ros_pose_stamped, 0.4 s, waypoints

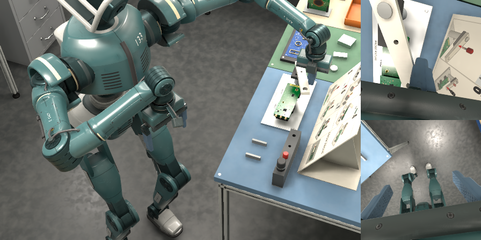R 408 -85 1193, 0 0 -100, 0 -100 0, 110. L 419 552 954, -1 1 -100, 91 42 0, 0. Base. Camera 1255 -684 2427, -52 40 -75, 66 74 -6
right_pose: {position: {x: 0.4079, y: -0.0849, z: 1.1929}, orientation: {x: -1.000, y: 0.000, z: 0.000, w: 0.000}}
right_gripper: {position: 0.1100}
left_pose: {position: {x: 0.4187, y: 0.5515, z: 0.9543}, orientation: {x: -0.541, y: -0.841, z: -0.001, w: 0.004}}
left_gripper: {position: 0.0000}
base: {forward: 0.0000, left: 0.0000, turn_left: 0.000}

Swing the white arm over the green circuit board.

right_pose: {position: {x: 0.4078, y: -0.0850, z: 1.1930}, orientation: {x: -1.000, y: 0.000, z: 0.000, w: 0.000}}
left_pose: {position: {x: 0.3993, y: 0.5223, z: 0.9543}, orientation: {x: -0.541, y: -0.841, z: 0.001, w: 0.003}}
left_gripper: {position: 0.0010}
base: {forward: -0.0001, left: 0.0001, turn_left: 0.000}
